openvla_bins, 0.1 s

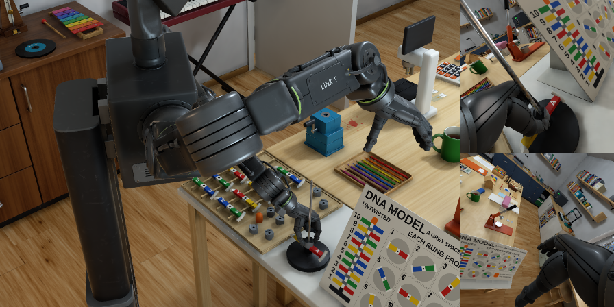R 294 -18 1138, 3 81 58, 98 -13 12, 81, tips 13 -10 103, 18 89 104, 3 89 105, -11 90 102, -24 88 86. L 215 237 1730, 10 95 31, -97 16 -16, 12, tips 14 -22 104, 13 -54 105, 5 -38 52, -8 -36 47, -18 -35 43. Base. Camera 1266, -4 -81 -58

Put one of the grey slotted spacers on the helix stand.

128 128 128 128 128 128 255 128 128 128 128 128 128 128 128 128 128 128 128 128 128 128 128 128 128 128 128 128 36 128 131 128 128 125 128 128 128 128 128 128 128 128 128 128 128 128 128
